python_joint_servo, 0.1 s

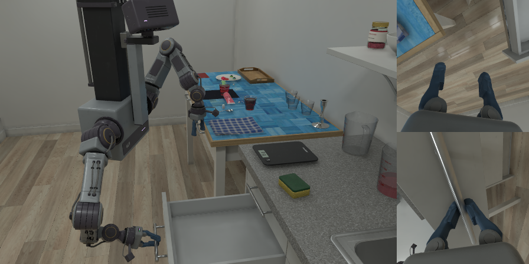R joints 24 55 48 101 -84 7 -43, 229 -234 651, 87 36 -35, -32 -13 -94, 5. L joints 163 30 27 135 43 -33 -26, 289 220 921, 0 0 -100, -35 -94 0, 58. Torso joints 383. Base. Camera 622 -1148 1546, -22 89 -41, 97 23 -1
right.servo_j([0.422, 0.966, 0.843, 1.767, -1.458, 0.114, -0.746])
right.gripper.move(0.005)
left.servo_j([2.838, 0.528, 0.470, 2.358, 0.743, -0.577, -0.448])
left.gripper.move(0.058)
torso.move(0.383)
base.move(0.000, 0.000, 0.000)

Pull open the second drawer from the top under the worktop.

right.servo_j([0.418, 0.964, 0.843, 1.768, -1.462, 0.114, -0.749])
right.gripper.move(0.035)
left.servo_j([2.839, 0.529, 0.469, 2.361, 0.743, -0.577, -0.448])
